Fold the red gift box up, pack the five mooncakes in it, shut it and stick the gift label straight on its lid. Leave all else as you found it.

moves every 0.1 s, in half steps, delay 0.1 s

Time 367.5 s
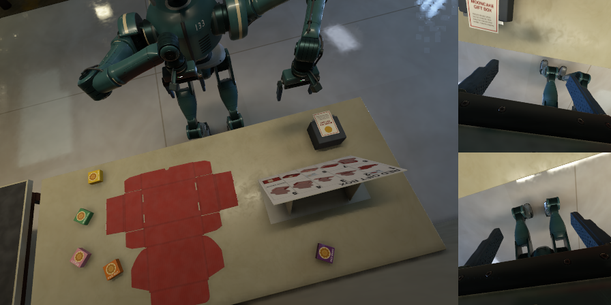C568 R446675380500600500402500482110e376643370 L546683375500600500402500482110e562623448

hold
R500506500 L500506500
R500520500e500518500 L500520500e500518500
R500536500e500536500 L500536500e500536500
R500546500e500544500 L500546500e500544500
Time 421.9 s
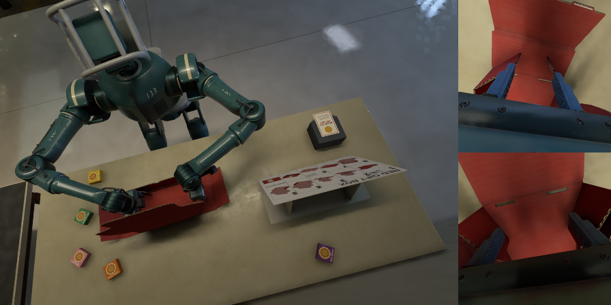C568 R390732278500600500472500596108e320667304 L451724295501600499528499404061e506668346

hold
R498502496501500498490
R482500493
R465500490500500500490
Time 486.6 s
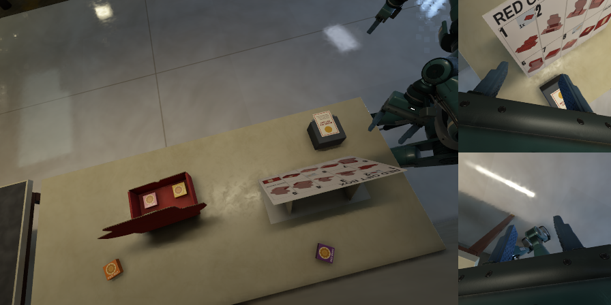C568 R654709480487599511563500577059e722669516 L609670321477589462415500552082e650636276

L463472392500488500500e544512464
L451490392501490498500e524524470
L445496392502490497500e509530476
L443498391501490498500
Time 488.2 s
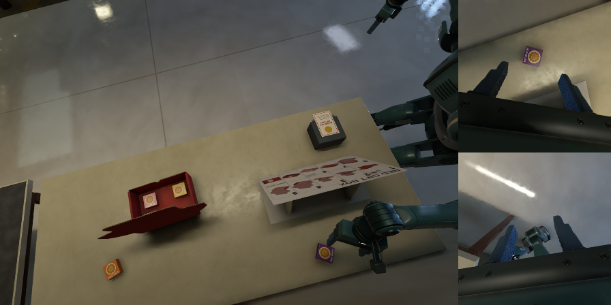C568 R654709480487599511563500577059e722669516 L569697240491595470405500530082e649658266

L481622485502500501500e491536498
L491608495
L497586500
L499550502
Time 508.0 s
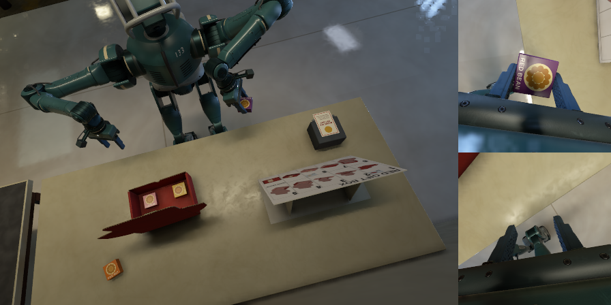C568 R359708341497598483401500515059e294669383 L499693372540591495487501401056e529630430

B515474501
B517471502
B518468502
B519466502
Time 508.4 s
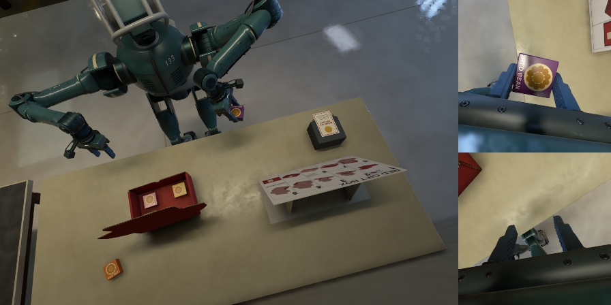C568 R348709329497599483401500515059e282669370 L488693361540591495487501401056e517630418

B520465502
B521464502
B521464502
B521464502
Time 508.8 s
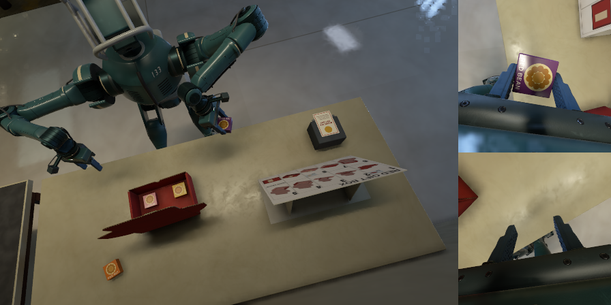C568 R336709315498599483401500514059e270669355 L476693348540591496488501401056e505630405

B520466502
B519468502
B517471502
B515473501
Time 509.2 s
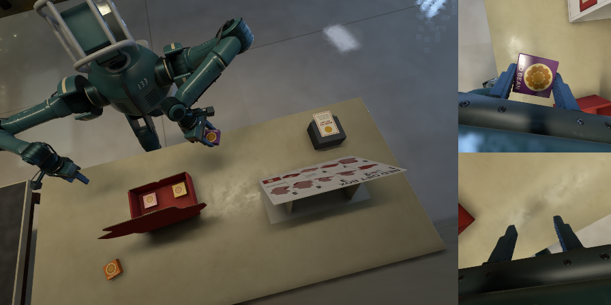C568 R325709302498599483401500513059e259669342 L465693336540591496488501401056e493630393

B513476501
B511480501
B509484501
B506489501
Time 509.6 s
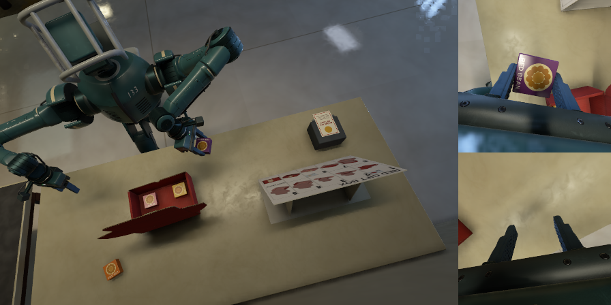C568 R319709295498599483401500513059e253669336 L458693330540591496489501401056e487630387

B503494500
hold
hold
hold
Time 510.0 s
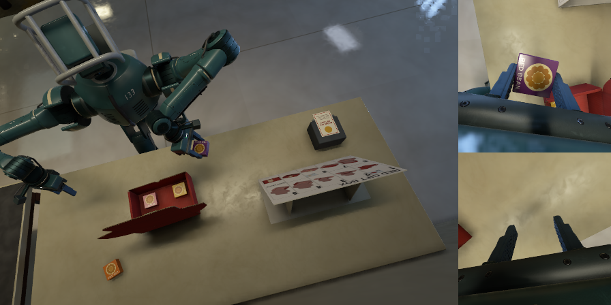C568 R317709294498599483401500513059e251669333 L457693328540591496489501401056e485630385

hold
hold
R522500459494488498522 L483514466502522501500
R547502415487476497500 L465530431502544504500
R562506399484472498500 L455542408503558505500
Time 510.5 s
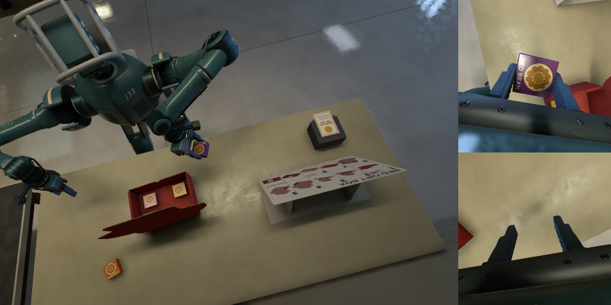C568 R319708290499598481400501509059e252668331 L455694325540592494482501402056e484630383

R566504401482470496500 L451544405503564505500e480520435
R564504397482468496500 L450544402502566504500e479524437
R557508392482466496500e546488455 L450544399501568506500e480532438
R560510386481466495500e549492455 L447544396502568507500
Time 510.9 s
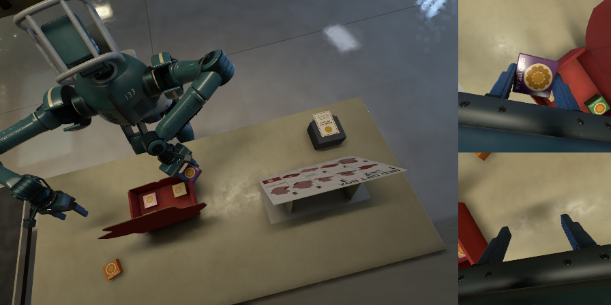C568 R333710268507595470401503487081e263664319 L445704305530593480440503420056e480635368

R565510383481466495500e557498451 L444542400502566507500
R567512387481466495500e563508450 L449538411502560504500
R567516393481468495500e565512454 L458532428502550504500
R565522396481470495500 L475518457500530503500
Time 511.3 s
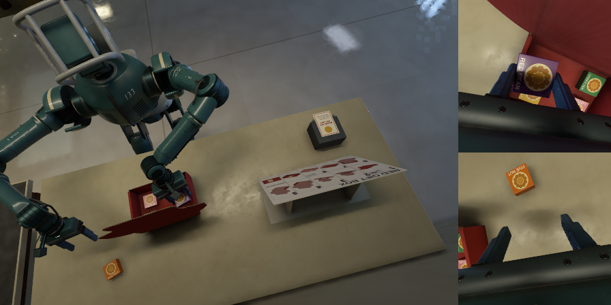C568 R349713240520590461409502458081e279664305 L433714281513595472407501463056e473646351

R557534402482472496500
R536548439490482497500
R513556477
R502538494
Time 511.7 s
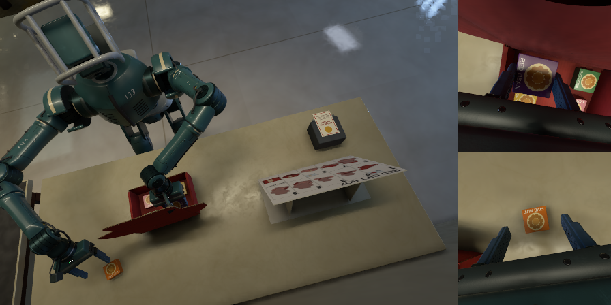C568 R359720224529586457417500444081e289669300 L431716278509595471404500471056e473647350

L500500500
L500500500
R499500502
R500506500 L500504500
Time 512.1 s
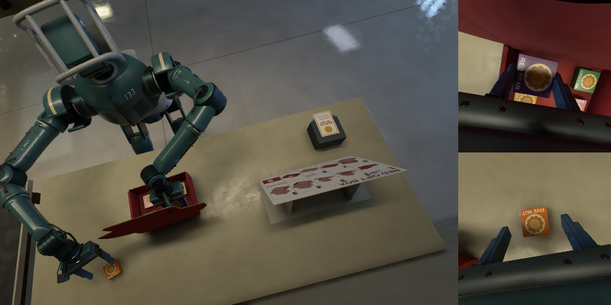C568 R359725223530585457417500444081e289671299 L431715278509595471404500471056e473647350

R511532496 L499530502
R523560490 L499558502
R521566486 L500572503
R514554486497500500471 L501568506499502502500
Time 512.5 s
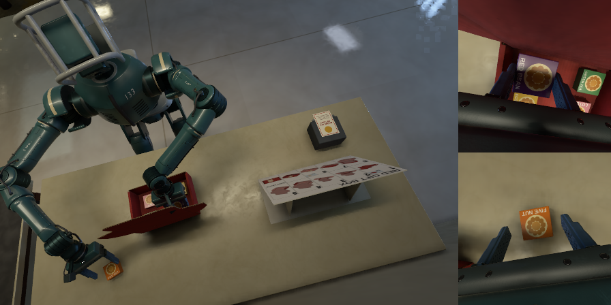C568 R362731222530585457417500444081e292674298 L431722278510595471404501471056e473650349

R505528491 L499552504
L500538503
L500532500
R500494500 L500528500
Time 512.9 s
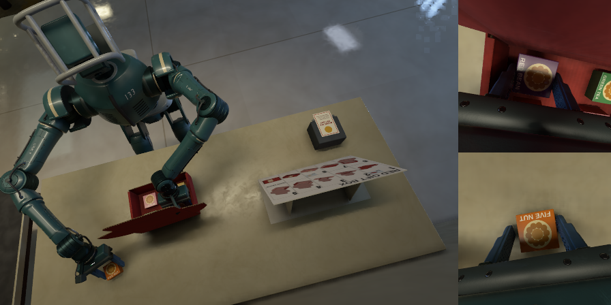C568 R363739220529585456417499444062e295678297 L431734279509595470404500471056e473655347

R498464499 L500518500
R496426502 L500506500500500500515
R493392515500502500495e484446508 L500494500500500500508
R491386534 L500484500
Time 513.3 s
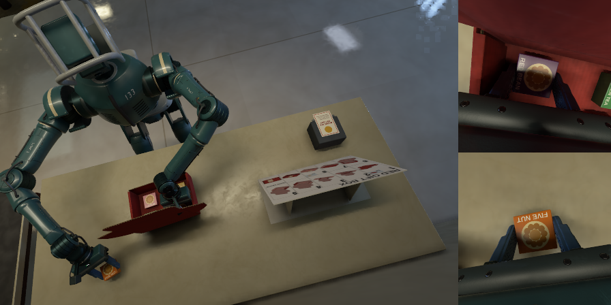C568 R363730220529585456417499444055e294674298 L431739279509595470404500471057e473658346

R482414570501506498500 L500454500e498472509
R470454602501510498500 L499420502
R468486618502510501500 L499394502502496501500
R478504621502510501500 L505386504503488505500
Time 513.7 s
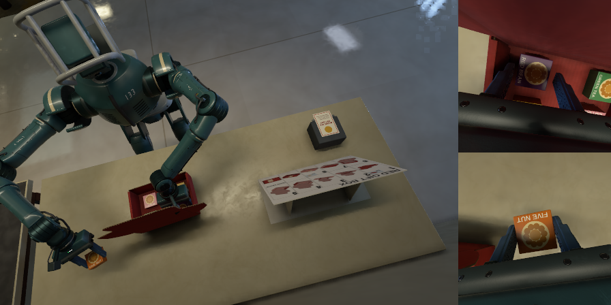C568 R359712235528584454415500448055e282664304 L430728279509595470404500471064e473652348

R512508617502512501500 L523404519510464516500
R548504610503514500500 L541428535516440525500
R591502585502512501500e566472465 L550446540518428532500e532484541
R619504559500510500500e607466449 L549450539519426533482e532488541
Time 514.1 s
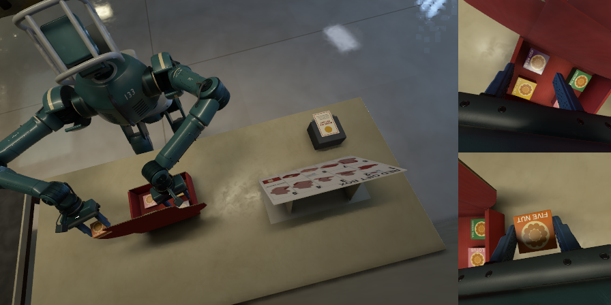C568 R360712260523585452410500456055e276663308 L435707283504598478416492447064e477645355

R626504544500510500500 L547452537519426533500e532494541
R624502540501510498500 L545454536519426533500e532498543
R624502543501510498500 L545452536519426533500
R620504545500510500500 L542450534521428532500
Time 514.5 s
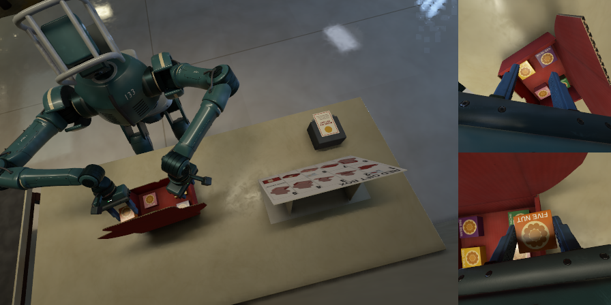C568 R387713271519585451407500464055e302657298 L446696291487599490462486409046e484643365

R607502539500510500500 L541446525519428531500
R588498531498508499500 L541444507518430529500
R549498516 L529456454513452523500e481492475
R515500504 L515472404507476511500
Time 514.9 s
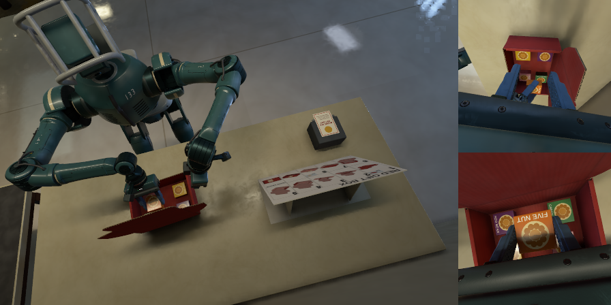C568 R411713280515585449404499471055e329656298 L455684296468594491519497402046e489644374

R498500499501500498500 L506494400503490502500
R498500499 L506510425
L507512459
L501508486
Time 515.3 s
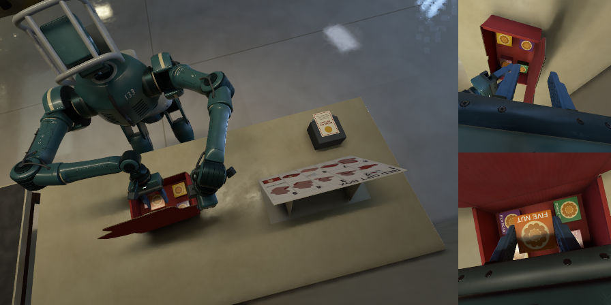C568 R412713281515585449404500471055e330656298 L458681278463592491530502405046e478645357

L500502497
hold
R500504500
R498532499
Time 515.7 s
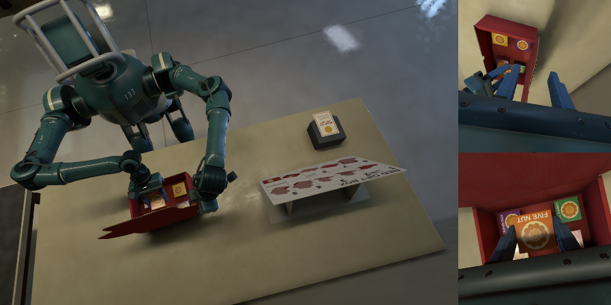C568 R412713281515585449404500471055e330656298 L458682276464593490530502405046e477645355

R497564498500498500500
R497580498
R497580500500498500500
R499562502
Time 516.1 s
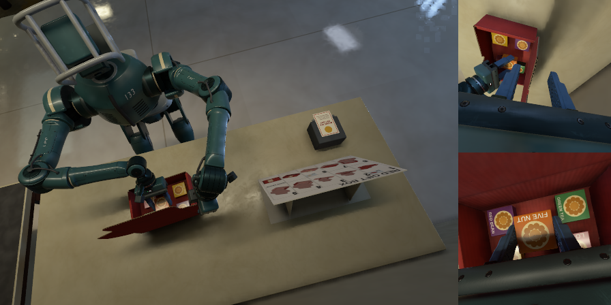C568 R412727280515585449404500470055e331662296 L458682276464593490530502405046e477645355

R499542502
R500532503
R500530503
R500518500
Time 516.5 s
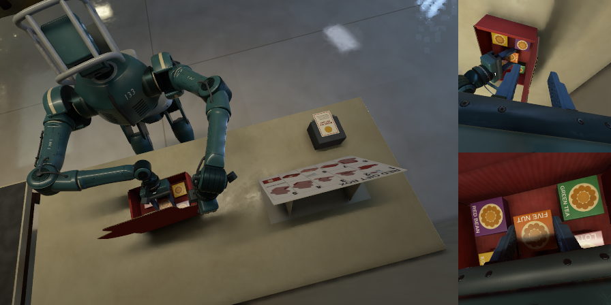C568 R412737281516585449405500470055e332668296 L458682276464593490530501405046e477645355

R500506500500500500514
R500502500502500501507
R500492500
R500456500
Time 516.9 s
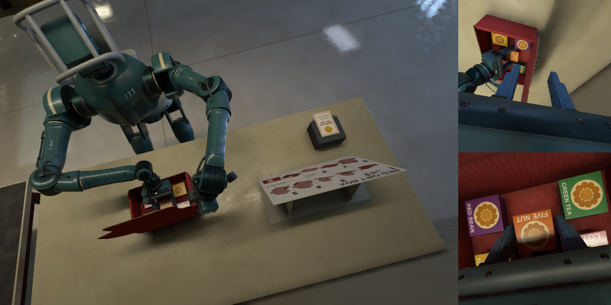C568 R412738281515585450405499470062e333668296 L458682276464593490530502405046e477645355

R500420500
R494392501502504497500
R484380500507512495500
R461398494520532491500 L500500500
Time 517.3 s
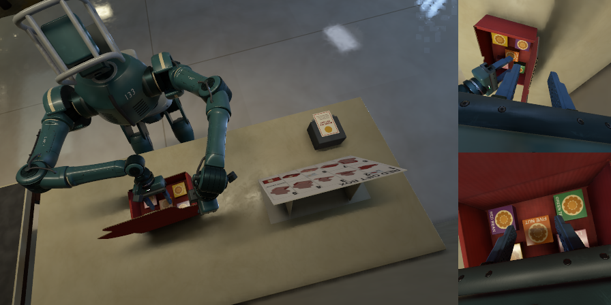C568 R411719281515585450404501472062e330661296 L458682276464593490530502405046e477645355

R435430489536556483482
R420446482545568479500
R419452479546568478500
R420452482546570478500e425496507
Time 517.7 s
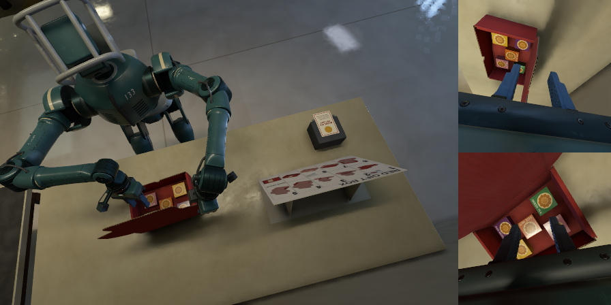C568 R397703278510595470403516516044e318655297 L458682276464593490530502405046e477645355

R422454486546570478500
R423456487543570478500
R422458486545570479500
R427456480545568479500
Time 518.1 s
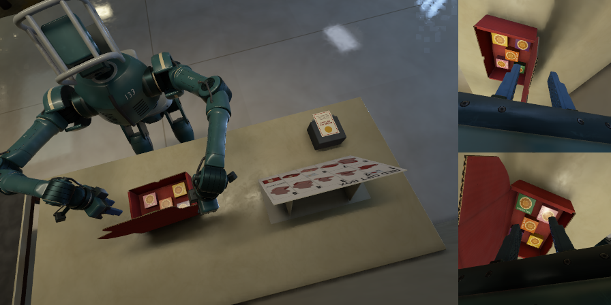C568 R379693275519598497430516569044e301656299 L458682276464593490530502405046e477645355

R436454467543566478500
R477460439531548484500
R521466409516526492500
R540486411507510498500
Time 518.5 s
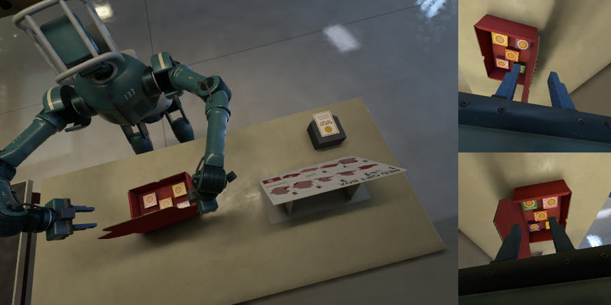C568 R370683264535593513466500594044e293658301 L458682276464593490530501405046e477645355

R537508427
R523514455
hold
hold
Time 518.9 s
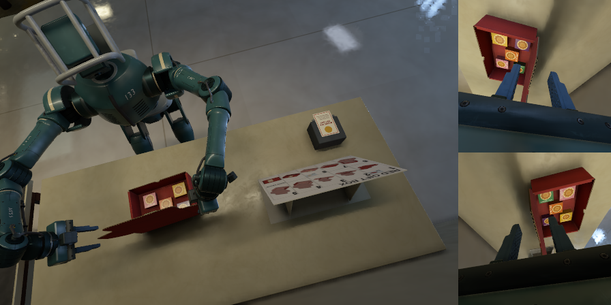C568 R377683251536592514469498595044e310657297 L459682276464593490530502405046e477645355

hold
R501502498
hold
R503506500499500504500 L497508500501500498500
R508524499496500515500 L490528500504498488500
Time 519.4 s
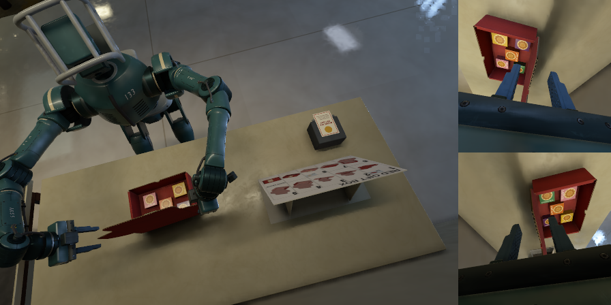C568 R377683251535593513469499595044e310657297 L458682276464593490530502405046e477645355

R511542499494500521485 L486546499507498478485
R510544503494498521500 L488544498507500478500
R505534504495500516469 L493534499505500484467
R503518502
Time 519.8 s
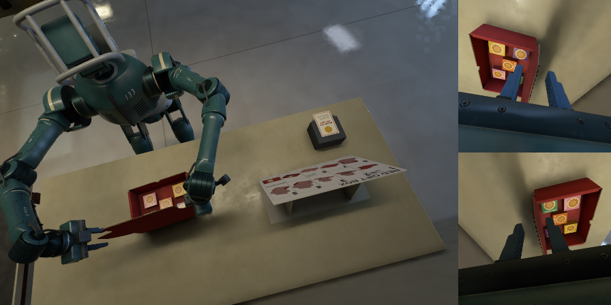C568 R379691251523597510468498595031e314657296 L456690276476597494531502405033e475645353

R502506501499500502500 L500504500
R500500500
R500500500500500500491 L500500500500500500492
hold
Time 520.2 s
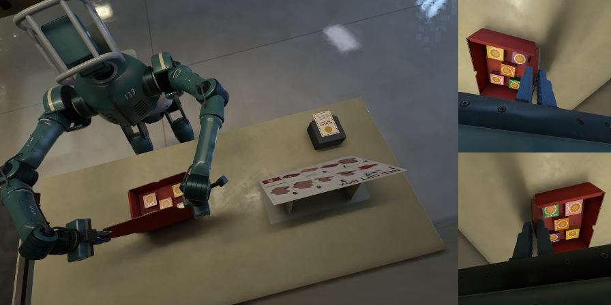C568 R379693251520598508469498595009e315658296 L456692276479598495531502405008e474645353

hold
hold
R500500503500508500500 L498500503500492500500
R499498514499534502500e469488506 L493500512498466499500e513478526
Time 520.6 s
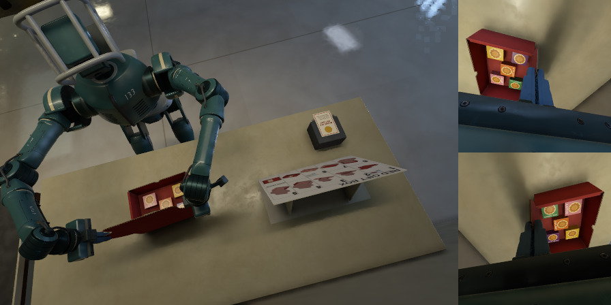C568 R379693251519598508469498595002e315658296 L456692276479598495532502405002e474645353

R497498526497558500500e451482510 L488500521498442499500
R499498530497566500500 L484500523498432499500
R502498530497570500500 L481500523498430499500
R508498529498570499500 L480502522498430499500
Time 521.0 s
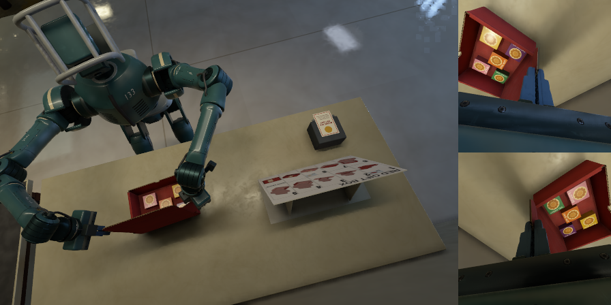C568 R378693256521598498512500599002e306655298 L453692280484598486569500427002e478640360

R509498527498568499500 L478502518500432500500e499480520
R513498526500572500500 L473500514500430500500e491478511
R517498526500576500500 L473500512500426500500e488482503
R520498523498576499500 L471500508499426502500e480482497
